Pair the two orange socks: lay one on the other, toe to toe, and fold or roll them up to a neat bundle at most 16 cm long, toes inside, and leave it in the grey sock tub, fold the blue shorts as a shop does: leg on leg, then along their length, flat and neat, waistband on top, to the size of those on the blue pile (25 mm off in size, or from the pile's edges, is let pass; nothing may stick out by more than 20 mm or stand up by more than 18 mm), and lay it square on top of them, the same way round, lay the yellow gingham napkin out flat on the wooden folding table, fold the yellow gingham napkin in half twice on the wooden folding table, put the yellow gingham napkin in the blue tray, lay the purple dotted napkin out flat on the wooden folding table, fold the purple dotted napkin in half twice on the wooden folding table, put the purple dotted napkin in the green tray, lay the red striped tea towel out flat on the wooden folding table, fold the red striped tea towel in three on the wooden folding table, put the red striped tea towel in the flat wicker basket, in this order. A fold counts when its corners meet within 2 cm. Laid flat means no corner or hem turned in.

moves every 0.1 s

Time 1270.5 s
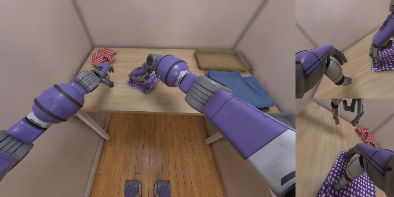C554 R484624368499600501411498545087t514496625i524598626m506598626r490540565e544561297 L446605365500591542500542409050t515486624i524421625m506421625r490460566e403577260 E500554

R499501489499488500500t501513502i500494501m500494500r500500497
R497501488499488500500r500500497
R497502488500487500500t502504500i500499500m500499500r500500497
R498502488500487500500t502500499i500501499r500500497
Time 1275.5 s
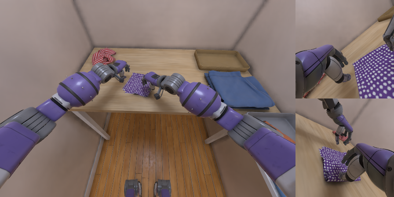C554 R500616355479593529443464574029t515525624i523569625m506569625r490540566e580580275 L467613380511592537473538412030t515475624i524431626m506431626r490460566e415573276 E500554

R510502499505513504500 L520506513499507500500
R508502499504511504500 L520508514499506500500
R505501498503508503500 L519510514500504500500
R503501499502505501500 L515510513
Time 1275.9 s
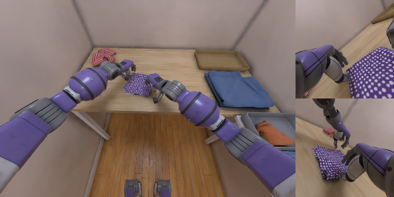C554 R503616355479591537456458579030t515525624i523569625m506570625r490540566e578587266 L475616386514593535466537414030t515476624i524431626m506431626r490460566e422571283 E500554

L510510510
L505506505500500500500
L502502501
L500500500
hold
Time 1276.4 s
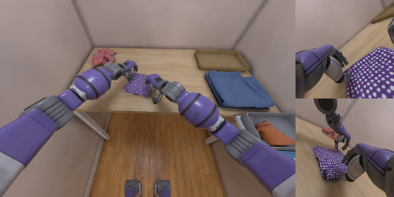C554 R503616355480591537457458580030t515525624i523569625m506570625r490540566e578588265 L477618388514593535466538414030t515476624i524431626m506431626r490460566e427571285 E500554

hold
L500503501
L501506501
L501507501
L501506501
